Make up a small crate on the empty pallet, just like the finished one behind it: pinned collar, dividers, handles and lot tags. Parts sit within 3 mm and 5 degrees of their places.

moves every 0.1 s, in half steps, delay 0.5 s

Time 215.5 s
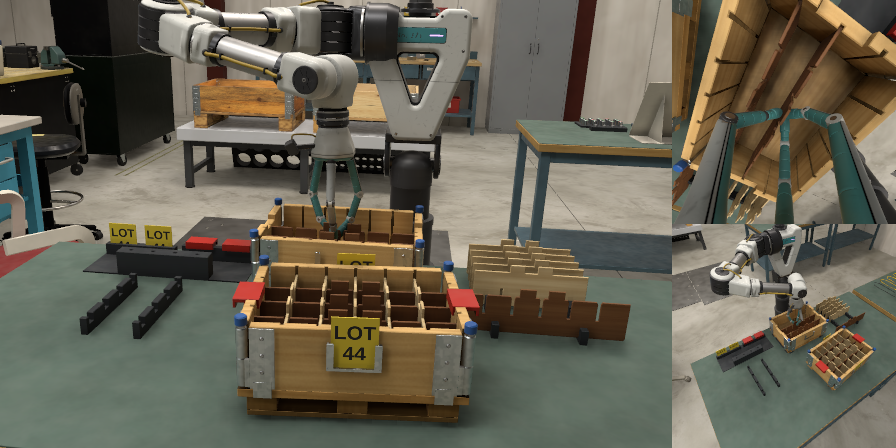C518 R502604537504600496512504599002t500491700i505504699m495504699e420511572

Rt500496500
hold
R503494503
R503474503i501500501
R504448502
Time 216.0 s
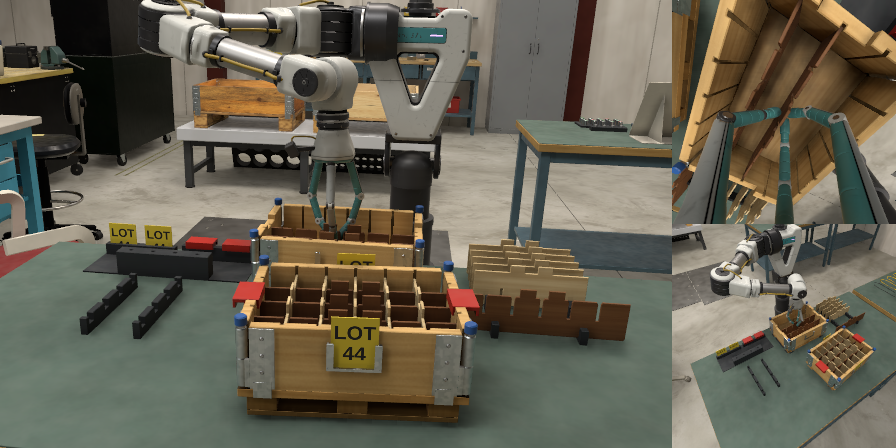C518 R502604537504600496512504599013t500485700i510507699m490507700e420511572

R503426500i501500500
R510418497t500498500i502501500m498501500
R532430486t500497500
R564446467i502501500m498501500e547470444
R598468449501500502500e578472410
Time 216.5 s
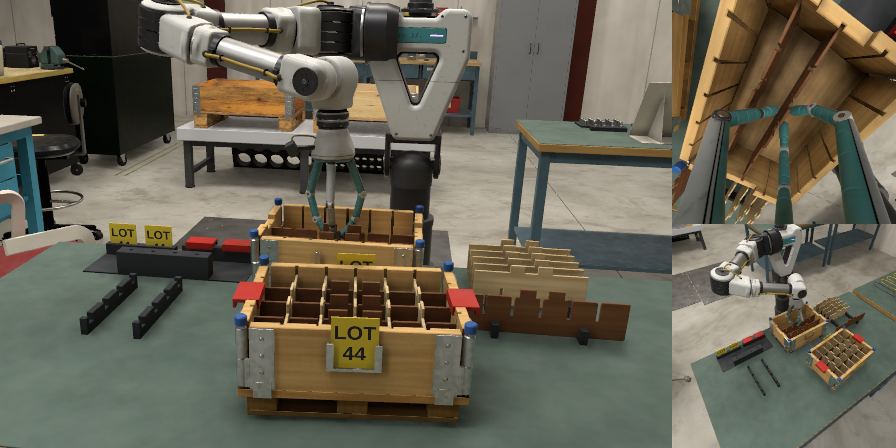C518 R502602537504600496512504599021t500483700i514509700m485509700e420510573

R623482432503500503500
R638492425
R643498424
R644500425501500502500
R642500427
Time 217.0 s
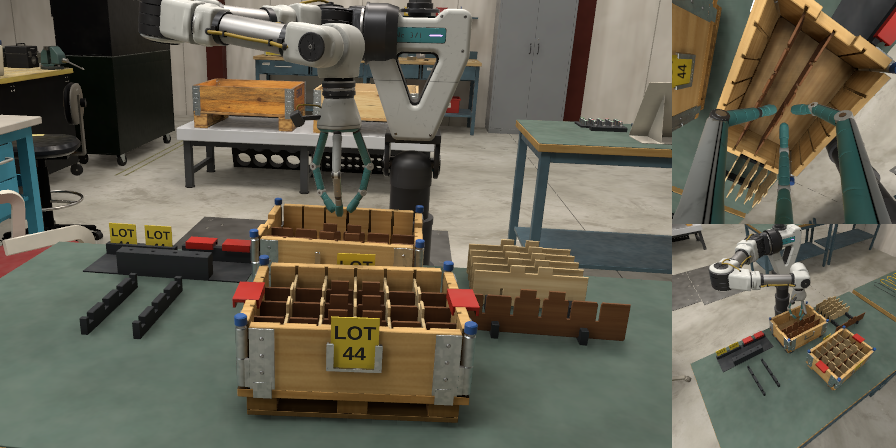C518 R508588534504600496512504599026t500480700i517510700m483510700e426503565

R643500424
R643500424500502500500
R643500424
R643500424501500502500
R638502425
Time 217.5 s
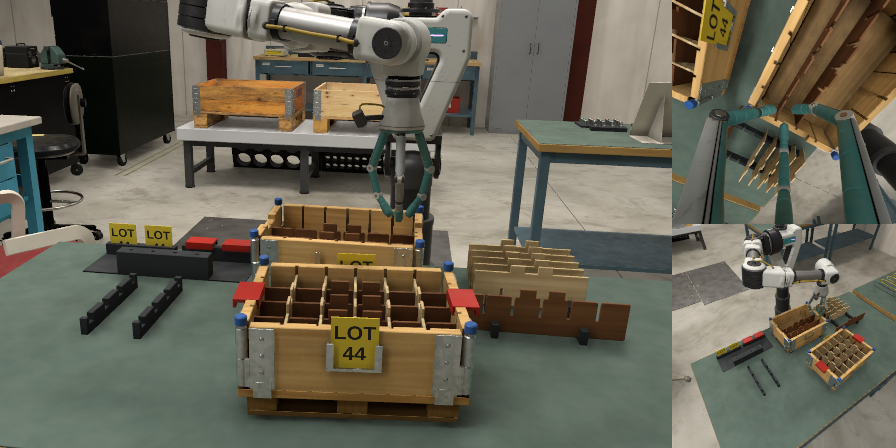C518 R537587518502600498512502599027t500480700i517510700m483510700e455503543

R631506431498500501500
R605516445
R577530461
R542554478497500500500
R518574490
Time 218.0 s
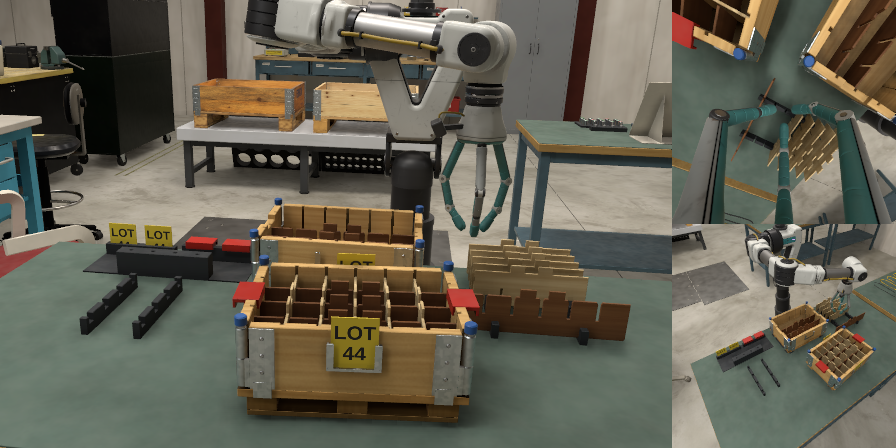C518 R566588501500600500512500599027t500480700i517510700m483510700e487506532

R506578498
R501570502
R501544502
R500522503500500500500
hold
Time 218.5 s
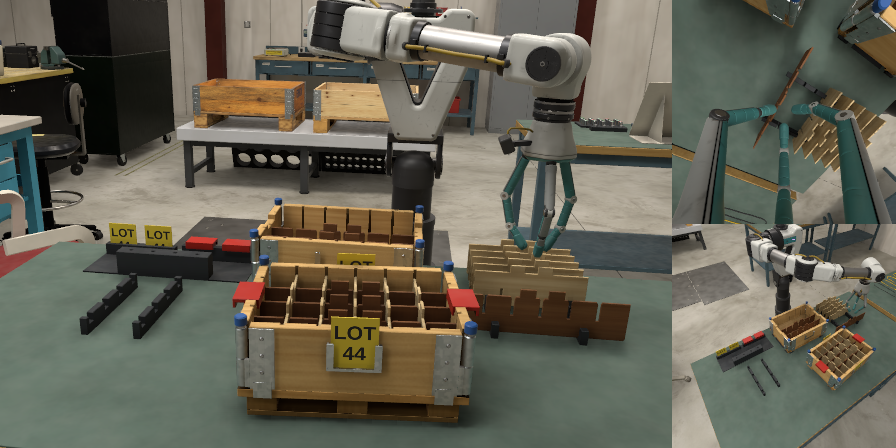C518 R584594491499600500512500599027t500480700i517510700m483510700e506512531

hold
hold
R503518503
R503538503t500501500i499499500m501499500
R504554505t500506498i494496498m506496498
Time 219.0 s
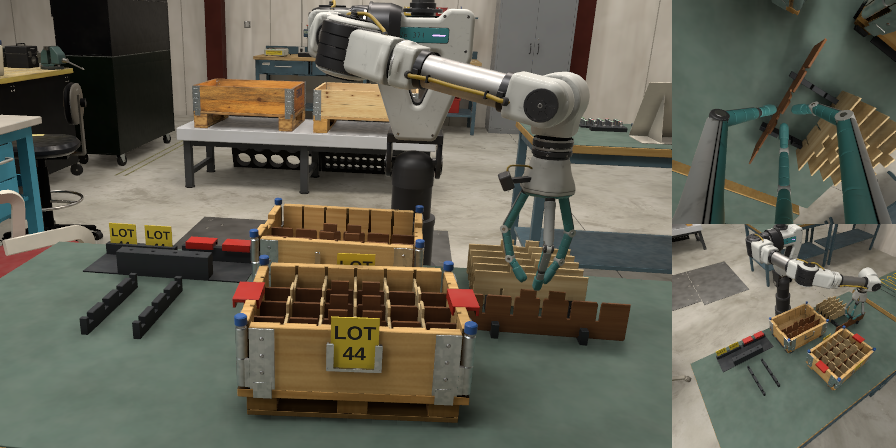C518 R585605491500600500512500599027t500480700i517510700m483510700e506517532

R503552503t500503500i498499500m502499500
R503536503t500505500i496498500m504498500
Ri497499501m503499501
Rt500505500i496498500m504498500
R501500502t500505500i496498500m504498500
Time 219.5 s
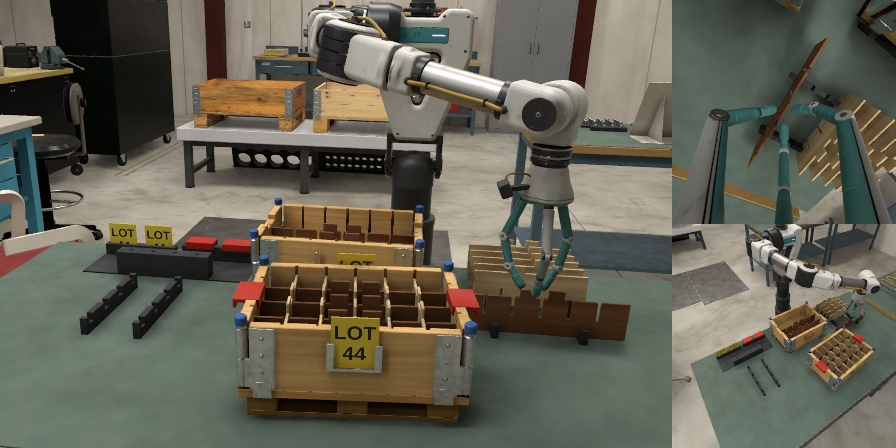C518 R585611491500600500512500599022t500482699i515509699m485509699e507520532

Rt500505500i496497500m504497500
Rt500505500i496497500m504497500
Rt500500499i496497500m500499500
Rt500499500i495497500m499500500
Ri495496500
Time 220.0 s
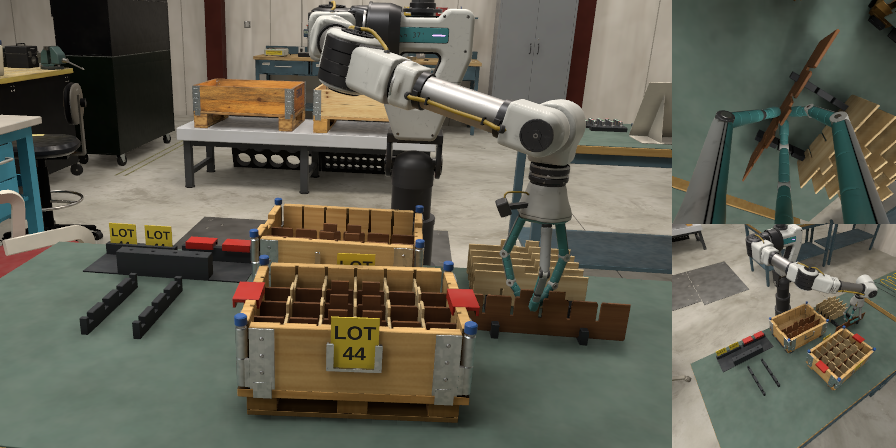C518 R585616491500600500512500599009t500489699i510506699m490506699e508523532

Rt500506498i495497497m506496497
Rt500511496i492494494m512493495
Ri492494495
hold
R503494503
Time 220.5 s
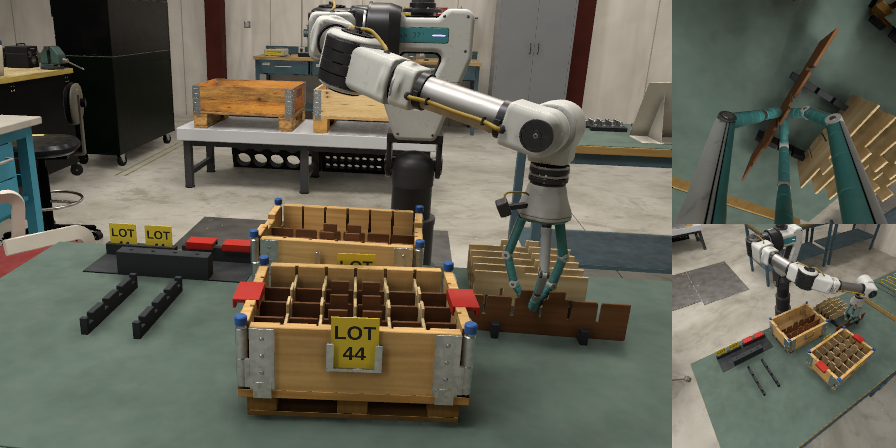C518 R585616491500600500512500599005t500489700i505504700m491505700e508523532

R503478503
R501454502
R501418502
R503388500
R504364502
R503358503
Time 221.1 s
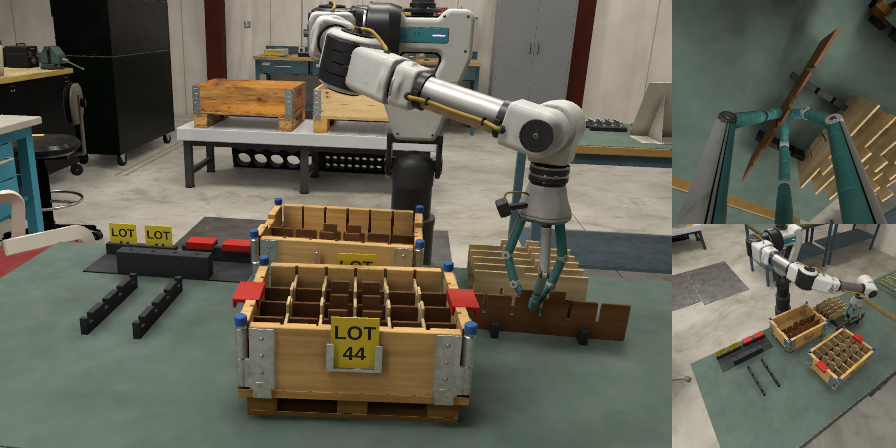C518 R585615491500600500512500599001t500491699i504504699m495504698e508523532

R501368504e495424504
R496388508
R477416522
R451442539
R418466561500500500500
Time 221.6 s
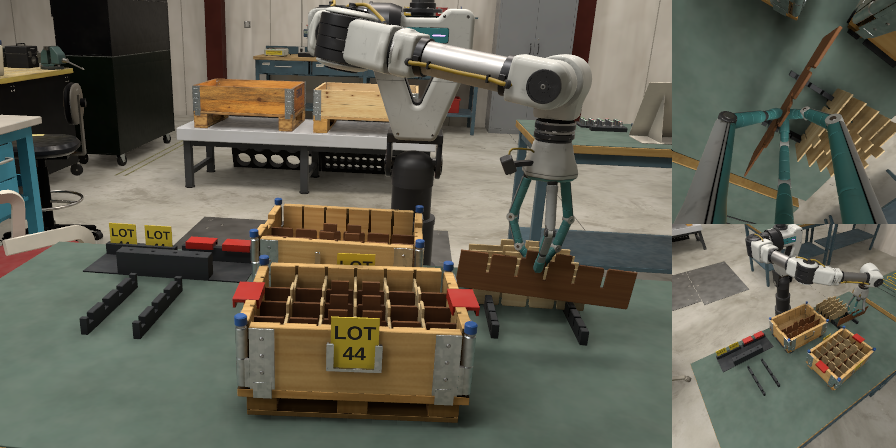C518 R585593491500600500512500599001t500491699i504504699m495504698e506510531

R396484578
R383494588500500500500
R379500592
R379502592500500500500
R379506592
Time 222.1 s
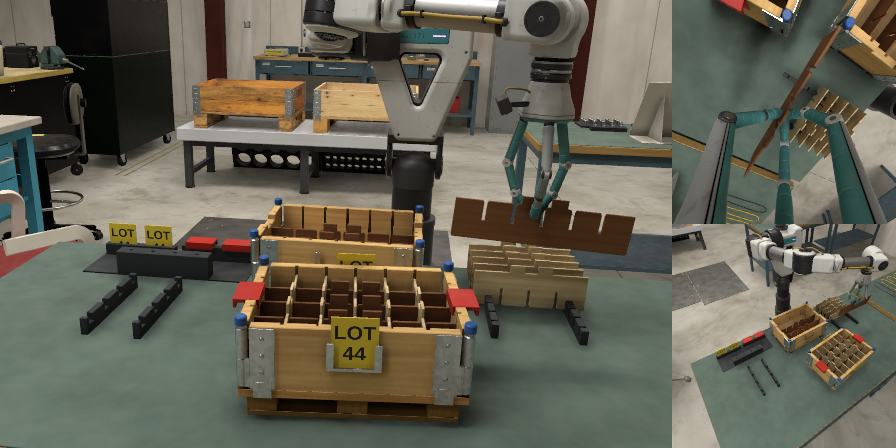C518 R578576496500600499512501599001t500491699i504504699m495504698e496499532

R379506592
R380506591500500503500
R380504591
R380504591
R382504592501500502500e375506590
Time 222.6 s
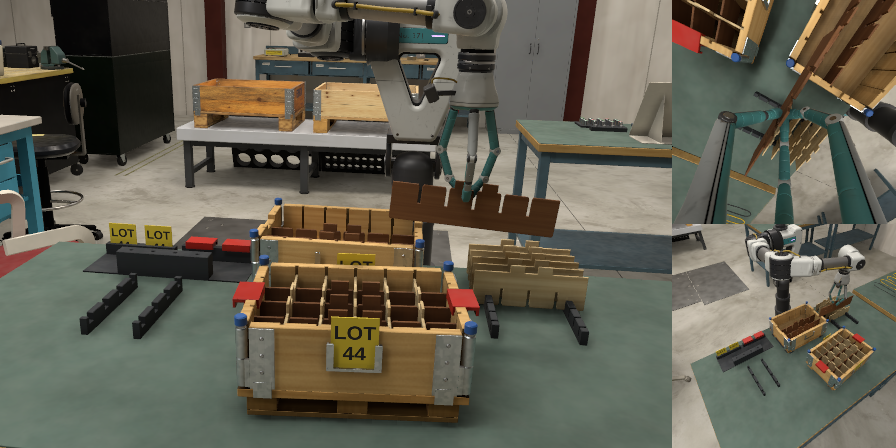C518 R552576514501600498512502599001t500491699i504504699m495504698e466497539

R380504591e379506602
R388504587
R400504580500500503500
R424502562
R448502544
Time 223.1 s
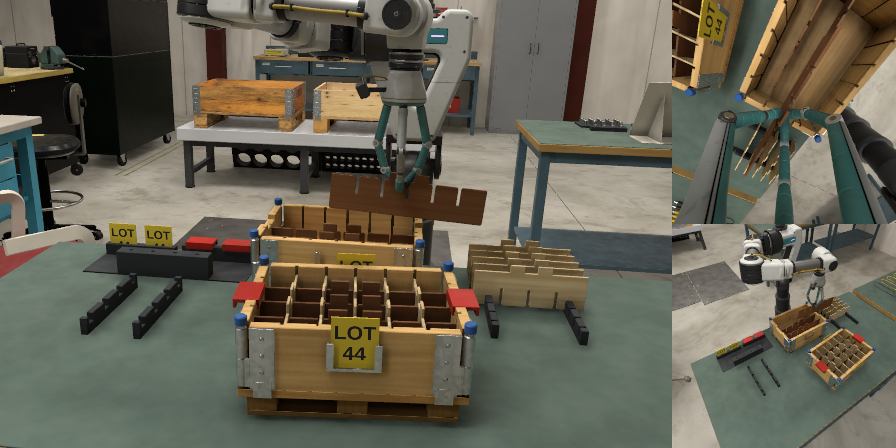C518 R526577533500600497512503599001t500491699i504504699m495504698e440498553

R473500523
hold
hold
hold
R501504502499500496500
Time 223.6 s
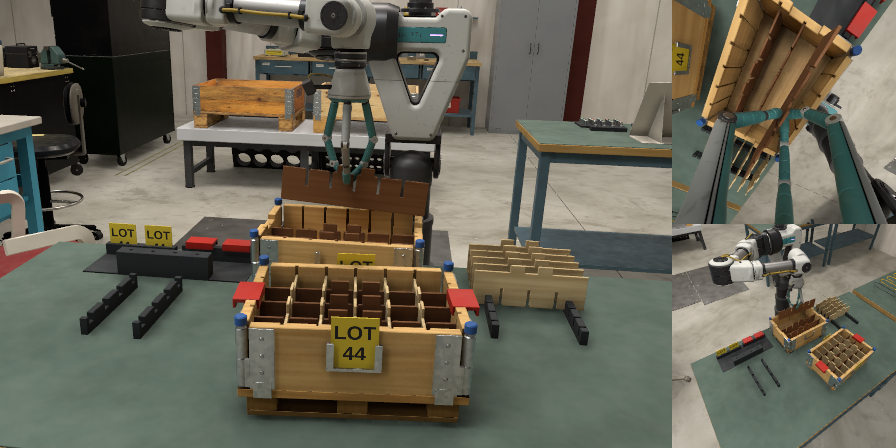C518 R506578548500600496512504599001t500491699i504504699m495504698e421500573

R500510503499502493500
R498510504499502493500
R500504503499502496500
R501500502
hold
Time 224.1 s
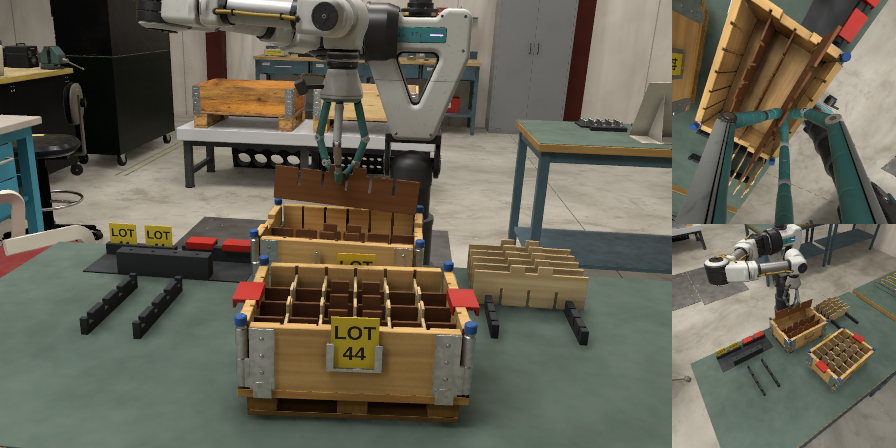C518 R504579549500600496512503599001t500491699i504504699m495504698e419500575

hold
R503500503
R504506502
R504514502
R504522502
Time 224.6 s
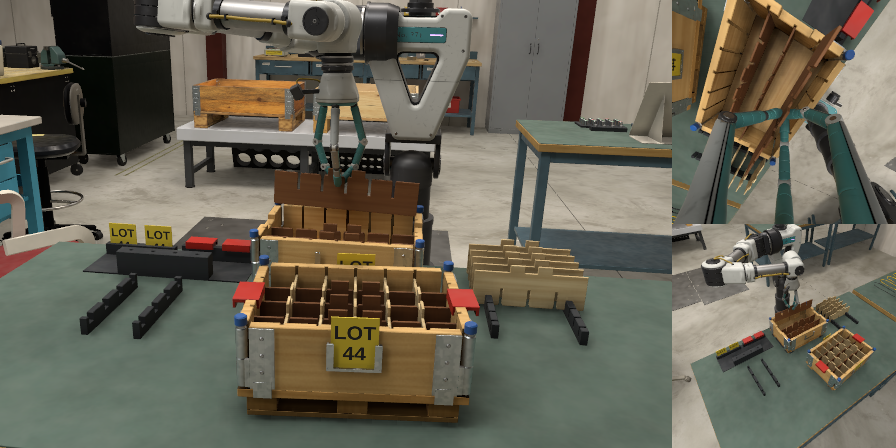C518 R504580549503600496513504599001t500491699i504504699m495504698e417502578

R504520502
R507514502
R507510502
R504512502
R501514502
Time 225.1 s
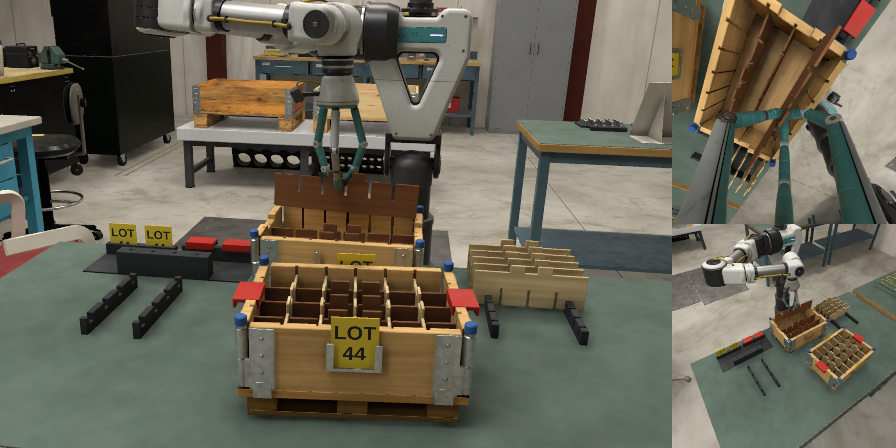C518 R504582549503600496513504599001t500491699i504504699m495504698e417503577

R501514502
R501508502
hold
hold
R503498503
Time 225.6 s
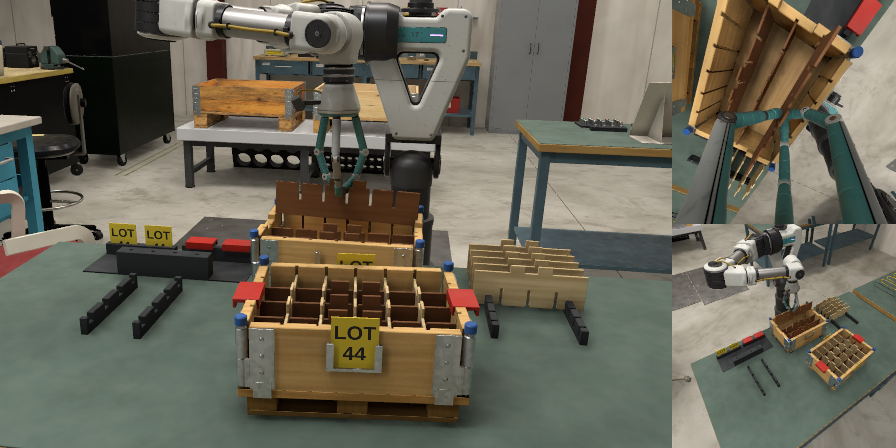C518 R504586549503600496513504599001t500491699i504504699m495504698e418505576

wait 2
R500498503499500496500
R497500503498500491500
R497514503498500491500
R500530503e484514524
R501548502
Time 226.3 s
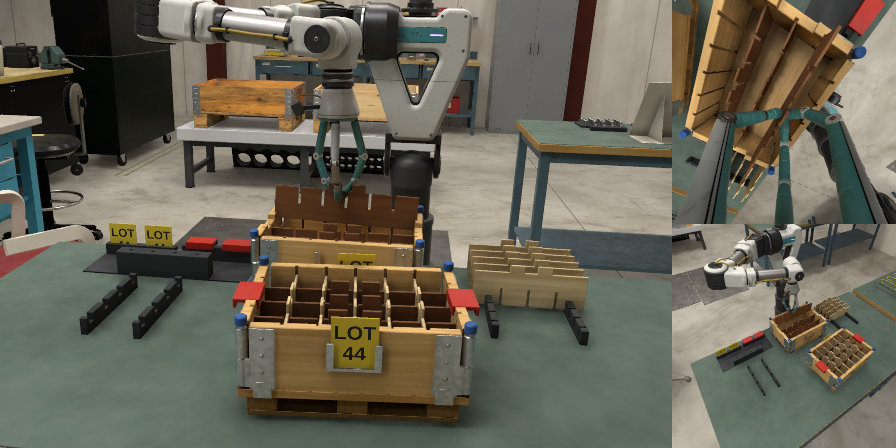C518 R504587549503600496513504599001t500491699i504504699m495504698e418506576

R503558500
R504562502
R503558503
R503546503
R503532503t500507498i494496497m507495497
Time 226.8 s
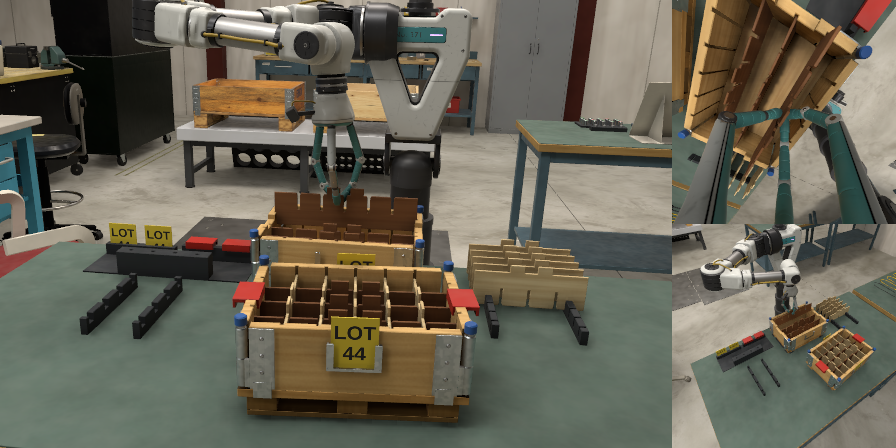C518 R503592549508600495514504599001t500491699i504504699m495504698e415508580

R504516502t500502499i498499499m502499499
Rt500499500i501500500m499500500
Rt500499500i501500500m499501500
R501500502t500498500i502501500m498501500
Rt500498500i502501500m498501500
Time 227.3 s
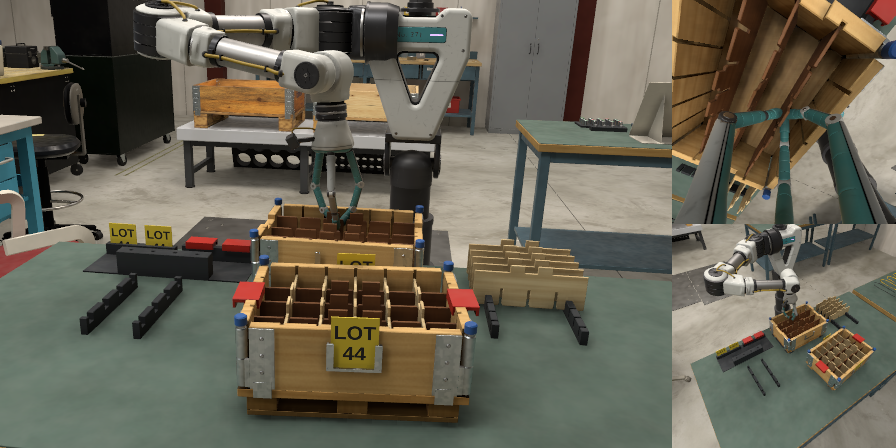C518 R504603549508600495514504599001t500491699i504504699m495504698e416514579

Rt500494500i507504500m495503500
Ri508504500m494503500
Rm494502500
hold
R504494502m498500501
R504476502
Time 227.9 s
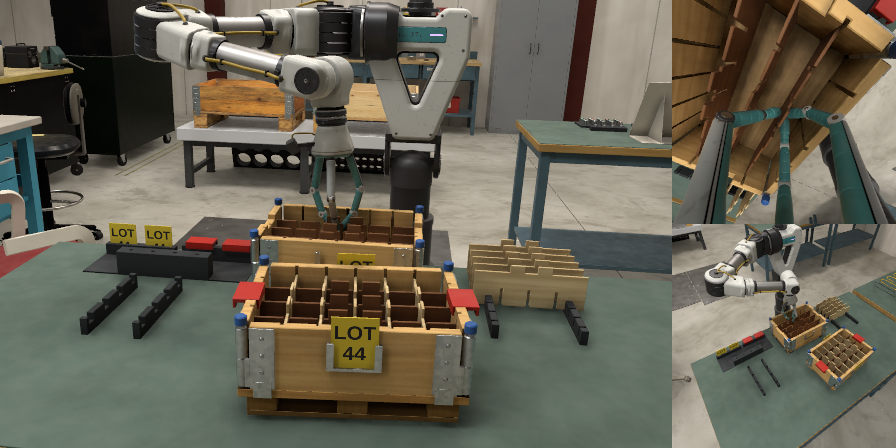C518 R503604549508600495514504599010t500486699i508506699m491506699e416514579

R504452502
R504428502
R507418502t500498500i502500500m499501500e493460514
R527424504
R555442503501498502500
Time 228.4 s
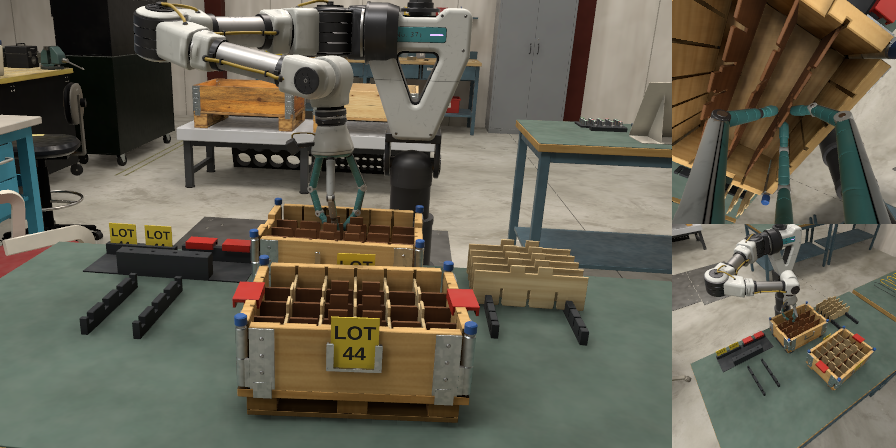C518 R504603549508600495514504599021t500483699i514509699m485508699e416514579

R595464506503498503500
R626480506
R648490508503500503500e626482364
R655496510503500503500e647480370
R658500510503500503500
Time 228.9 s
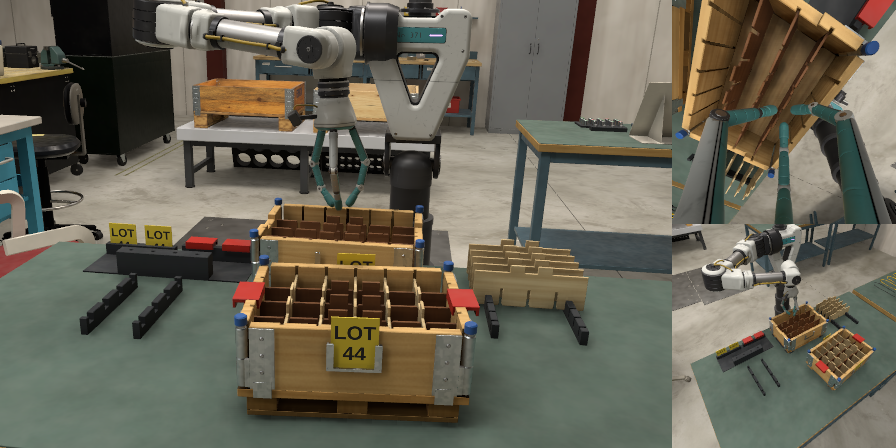C518 R507589550508600495513504599024t500481699i516509699m484509700e417507576

R658502510503500503500
R657502512503500503500
R657500512503500503500
R657500512
R655502510500500503500
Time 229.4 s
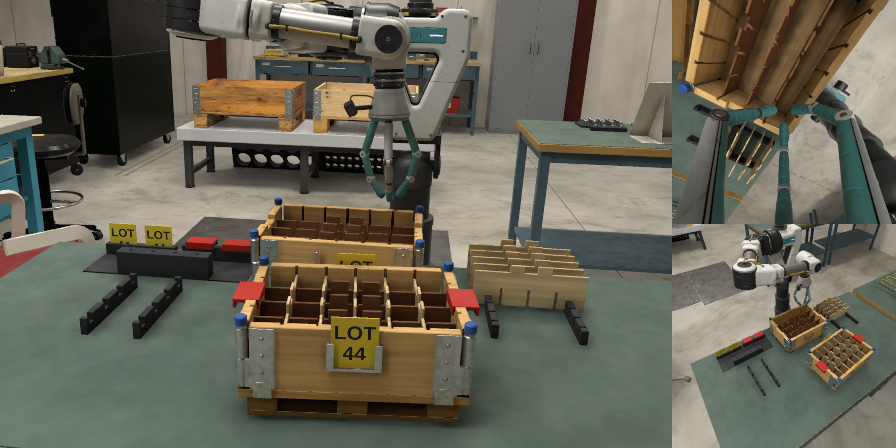C518 R536587551504600497513502599024t500481699i516509699m484509700e446502548

R651506511500500503500
R640510510501498502500
R610520509501498502500
R576534506
R539556503
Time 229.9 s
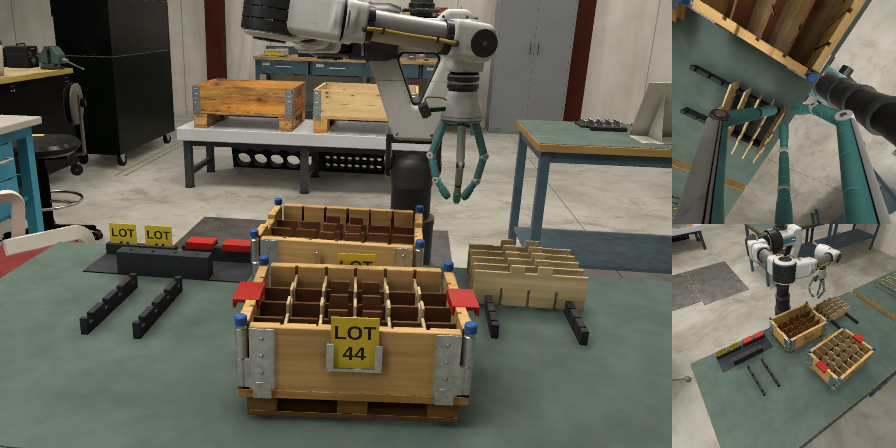C518 R568587553501600499513501599024t500481699i516509699m484509700e482503533

R515574503
R504576502
R501566502
R501542502
hold
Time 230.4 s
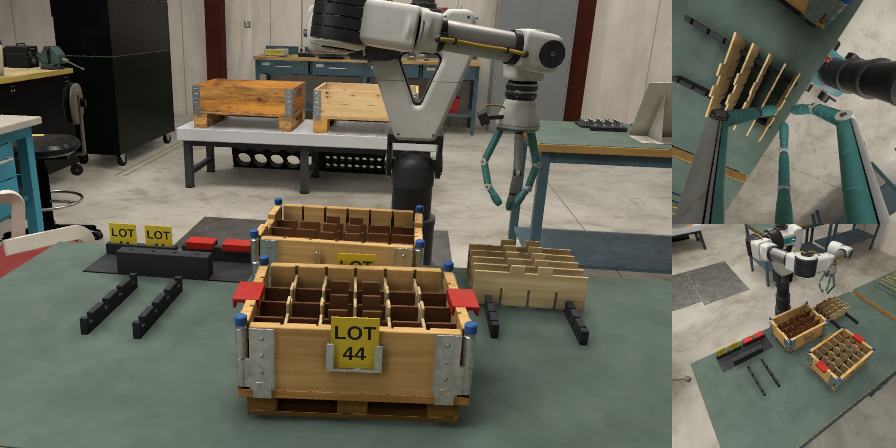C518 R590593554499600500512500599024t500481699i516509699m484509700e505507532

hold
hold
hold
R503510503e503498500
R503524503t500502500i498499500m501499500e503508500
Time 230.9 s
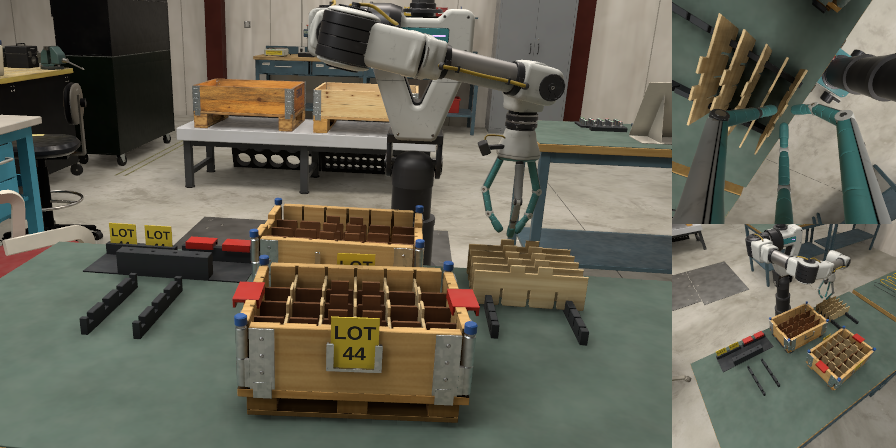C518 R590605554500600500512500599024t500481699i516509699m484509700e506514531

R503532503t500503499i496498499m505497498
R501532504t500501500i499500500m502499500
R501520502t500504500i497498500m504498500
R503510503t500503501
Rt500504500i497498500m504498500
Rt500504500i497498500m504498500
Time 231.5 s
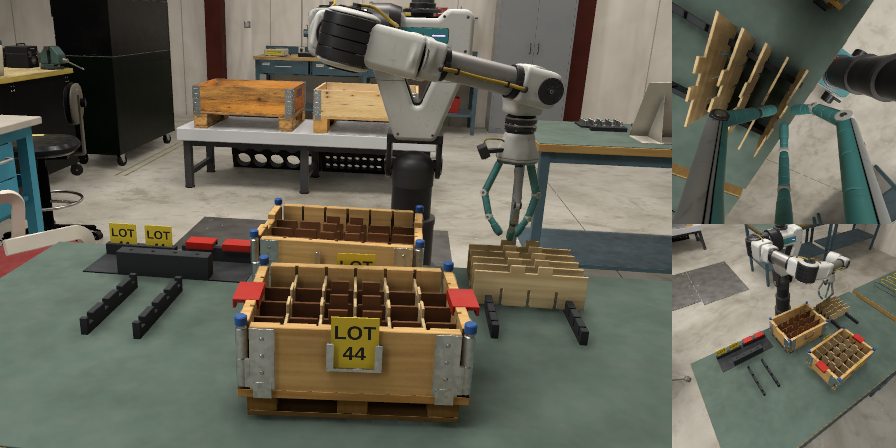C518 R590608554500600500512500599022t500482699i515509699m485509700e507515532

Rt500505500i497498500m504498500
Rt500504500i497498500m504498500
Rt500499500i497498500m504497500
Rt500499500i497498500m499500500
Ri496498501
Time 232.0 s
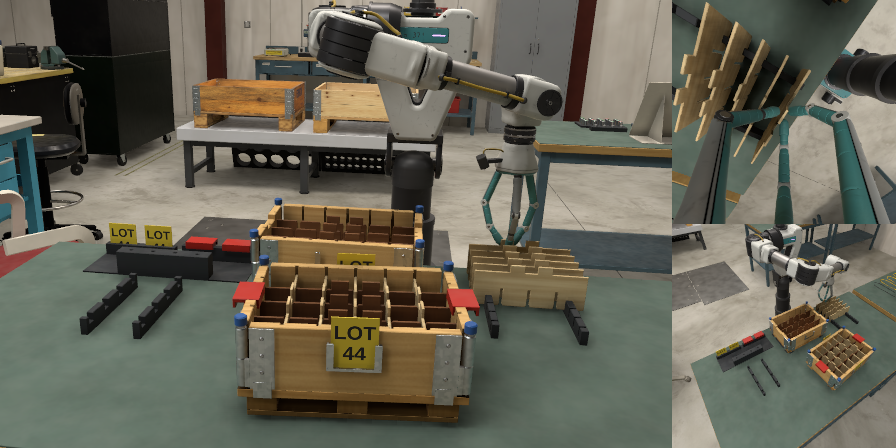C518 R590611554500600500512500599012t500487699i511506699m490506699e508516532

hold
Ri496497500
Rt500505498i496497497m505497498
Rt500509497i491494495m510494496
Rt500509497i491494495m511493496
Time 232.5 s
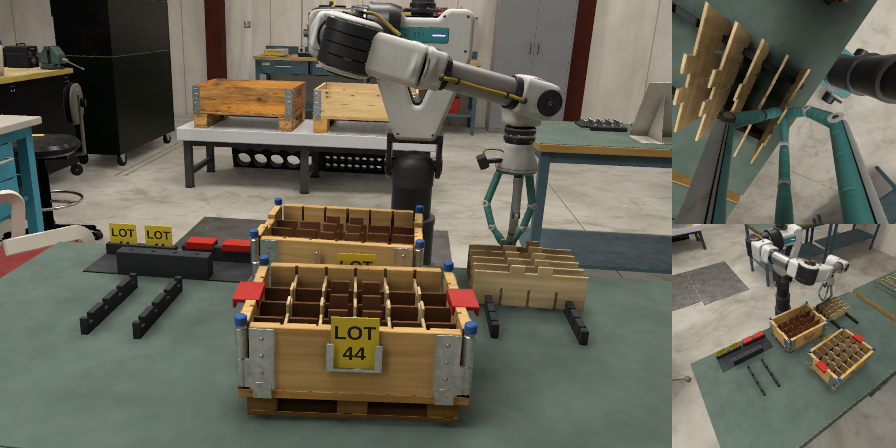C518 R590611554500600500512500599005t500488700i507504699m494504700e508516532

hold
R501496502
R501478502
R501452502
R501414502
R503384503
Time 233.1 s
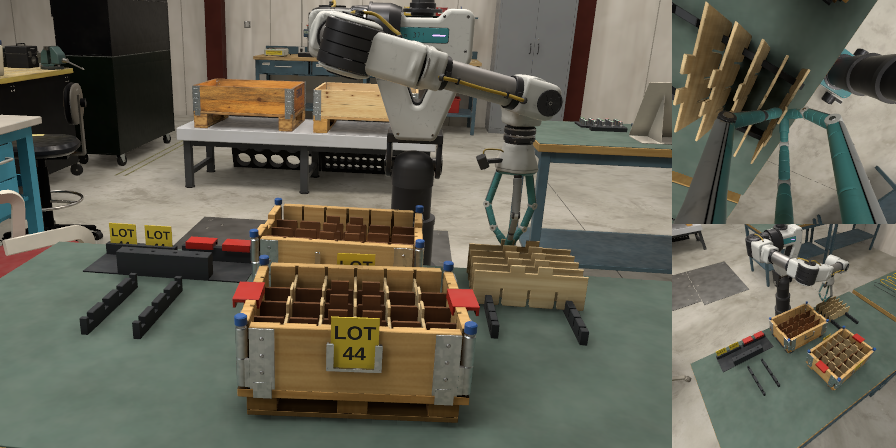C518 R590611554500600500512500599001t500490699i504503699m495503699e507516532

R501364502
R501360502
R496376501501498502500
R483400499501492502500
R448428491500478500500
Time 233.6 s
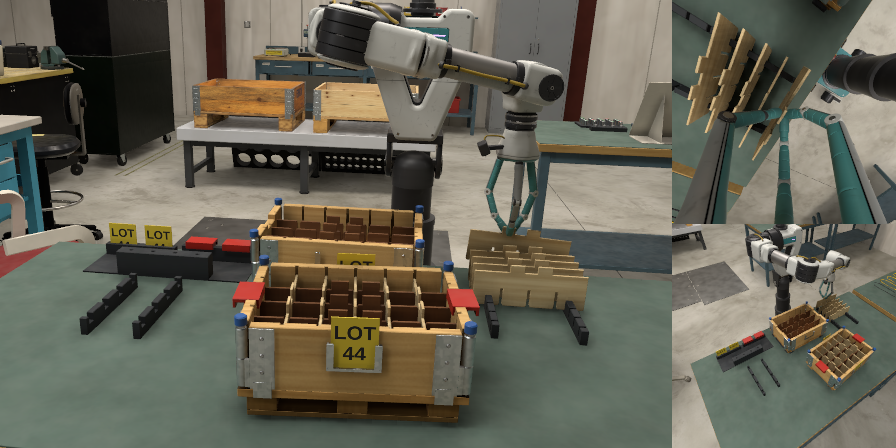C518 R590600554500600500512500599001t500490699i504503699m495503699e506510532

R409448485500462500500
R374466478500448500500
R357476477502440499500
R350484475502438499500
R347486475500436500500
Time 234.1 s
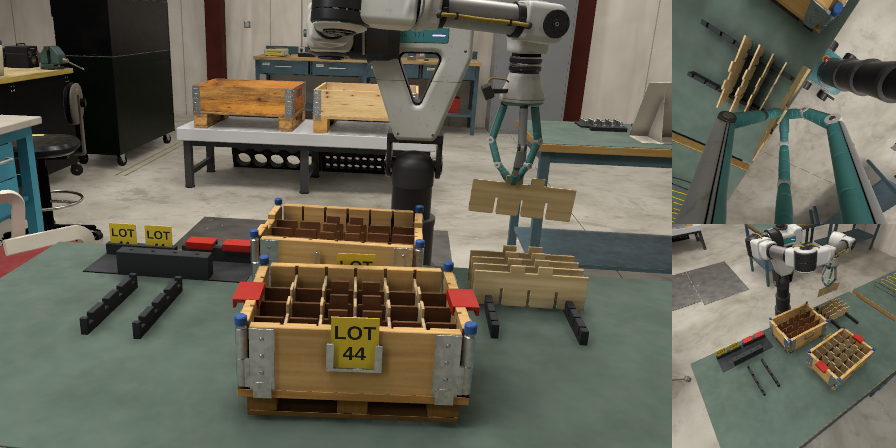C518 R587576553500600500507500600001t500490699i504503699m495503699e501497533

R347488475500436500500
R349488476498436501500
R350488475498436501500
R352486473498434501500e355520594
R350488475500434500500e361520608
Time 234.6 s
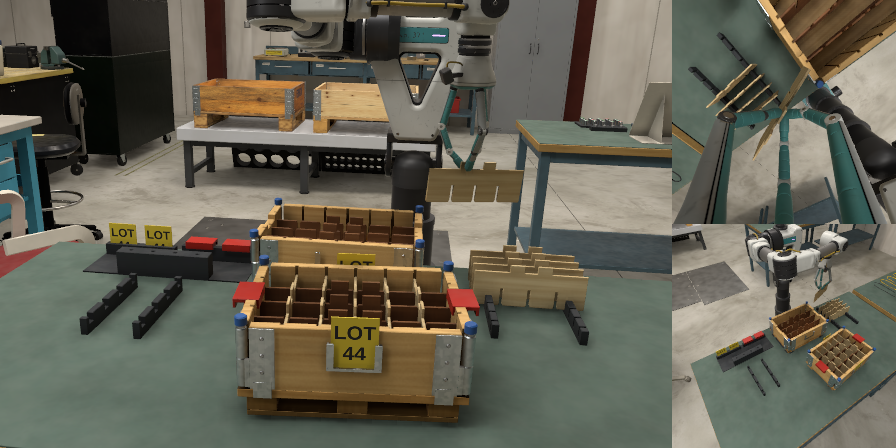C518 R558570548502600500466501594001t500490699i504503699m495503699e469499537

R350488475500434500500e373516616
R350488475497436500500
R350486475497436500500
R353488475497436500500
R360494477498438501500
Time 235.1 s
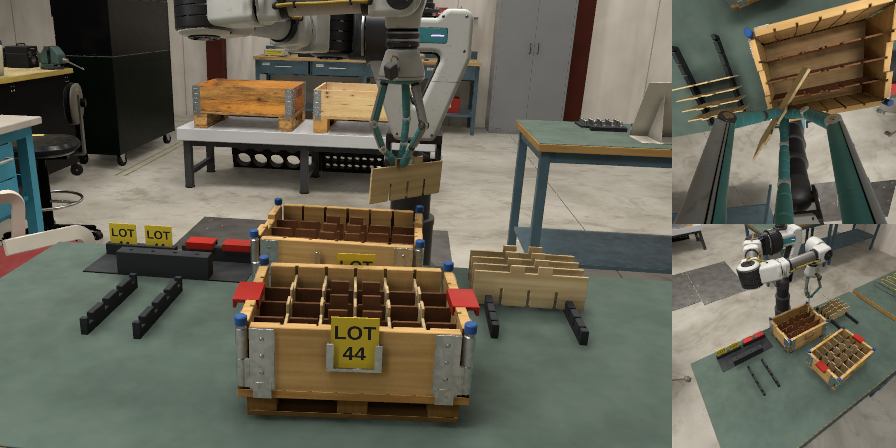C518 R525568542503600500427502569001t500490699i504503699m495503699e437503555

R384508480498448501500
R415522486498462501500
R451536492498478501500
R479544497
R497534500
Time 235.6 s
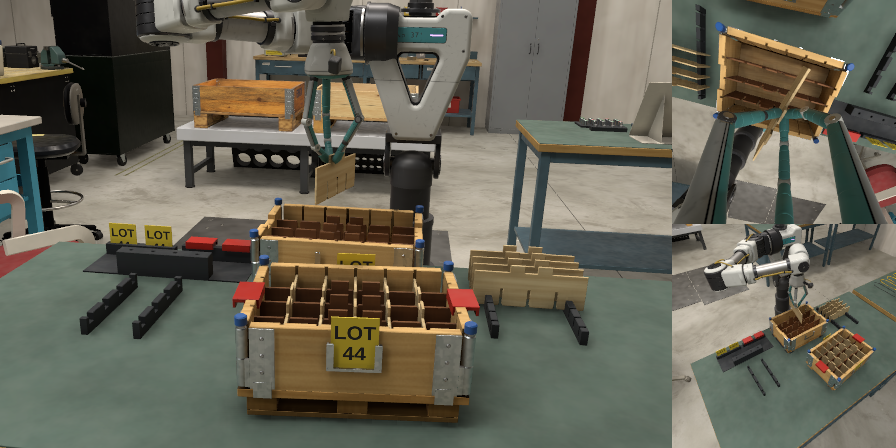C518 R493566536504600500404504529001t500490699i504503699m495503699e415507580

hold
hold
hold
hold
R503504503501502502500
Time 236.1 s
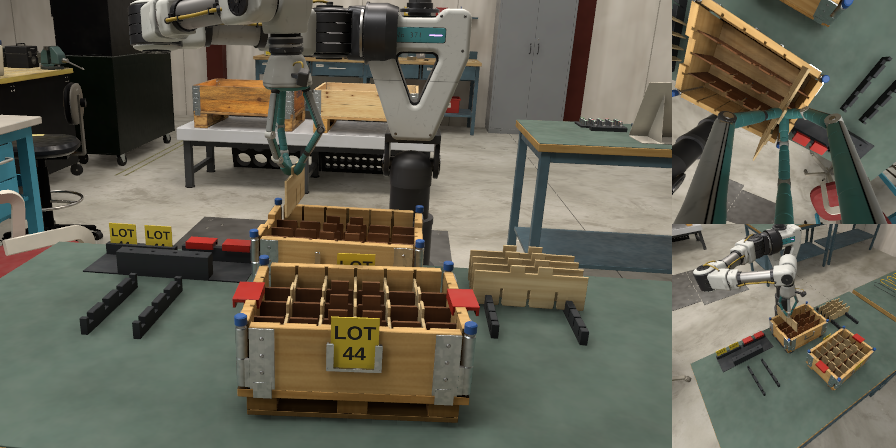C518 R482573534504600500401504512001t500490699i504503699m495503699e411511589

R503508500503502503500
R503508500503502503500
R503504500
hold
hold
hold
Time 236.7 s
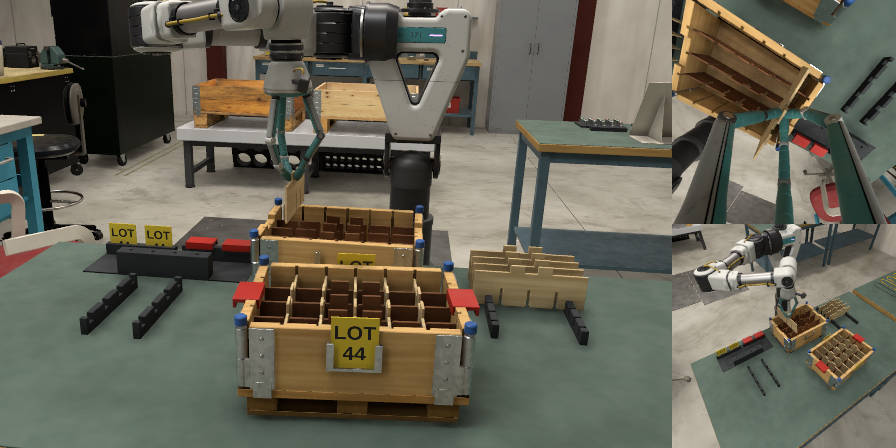C518 R482575534503600500401503512001t500490699i504503699m495503699e411512588

hold
R503500503
R503502503
R503512503
R503522503e498502507
R504520505
R502514506
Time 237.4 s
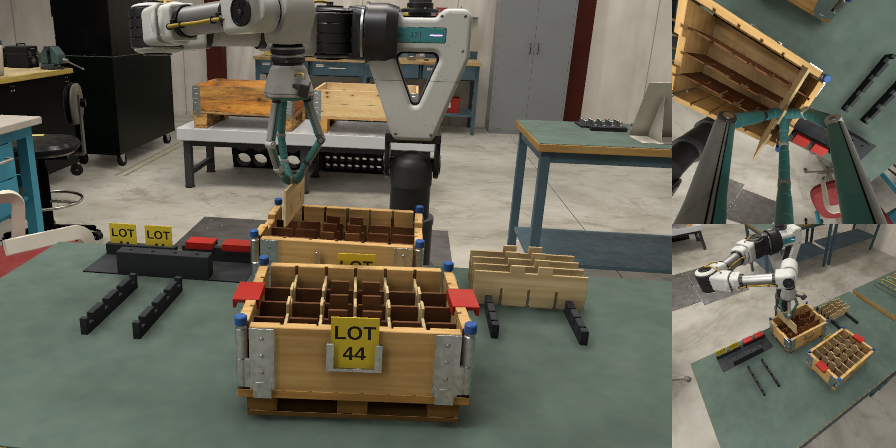C518 R482576534502600501401502513001t500490699i504503699m495503699e411512588

R502510506
R503514503
R503516503
R503514500
hold
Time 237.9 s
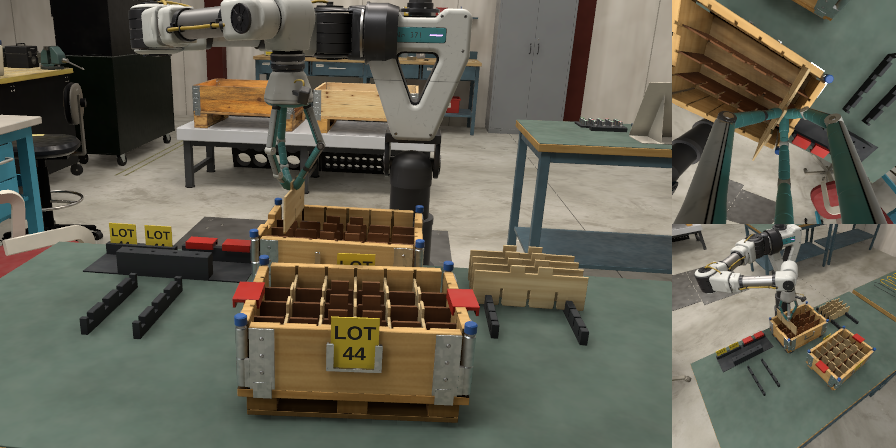C518 R482579534502600501401502513001t500490699i504503699m495503699e411513588

hold
hold
hold
R503498495508500501500
R502498487513500500500
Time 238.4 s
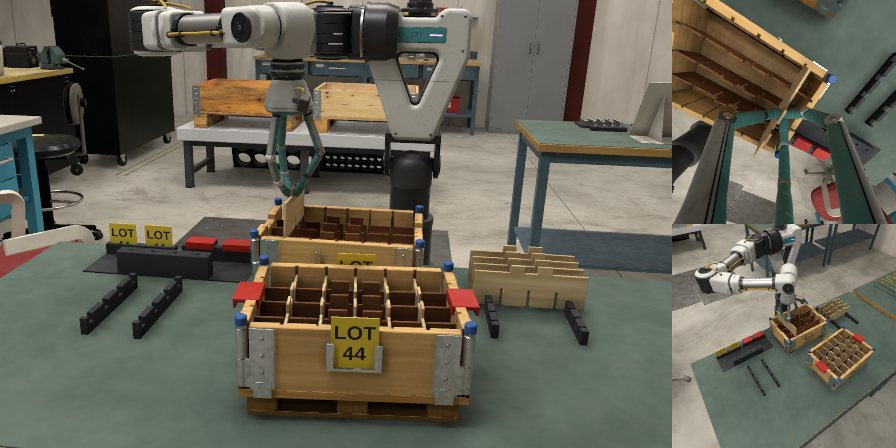C518 R482582534502600501401502513001t500490699i504503699m495503699e411514588

R502504487513500500500
R502510493
R503516500
R503518503
R503514503
hold
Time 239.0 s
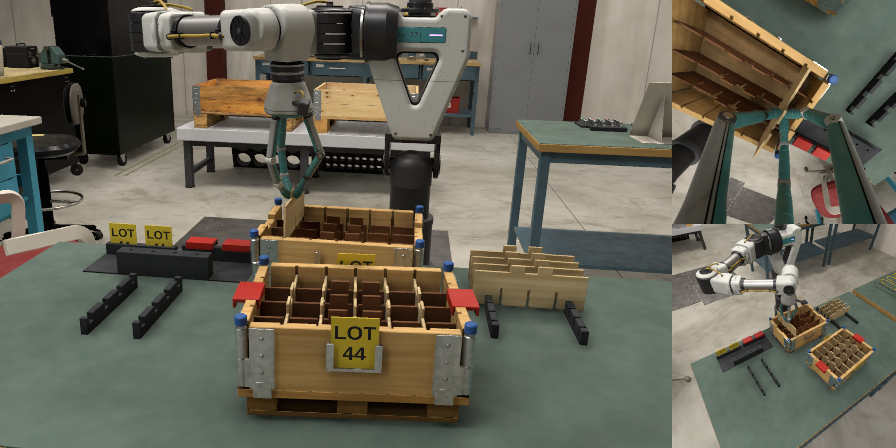C518 R482583533502600506401502513001t500490699i504503699m495503699e412514585

hold
hold
R503518500
R503538500
R501556502
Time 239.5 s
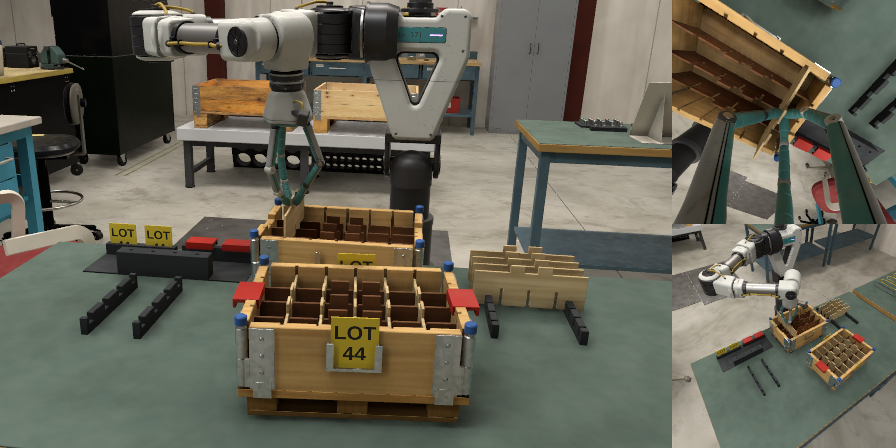C518 R482586533503600508401502513001t500490699i504503699m495503699e413515585

R503562503
R503552503
R503538503t500506498i493496497m506496497
R501512502t500502499i498499499m502499499
R503496503t500499500i501500500m499500500
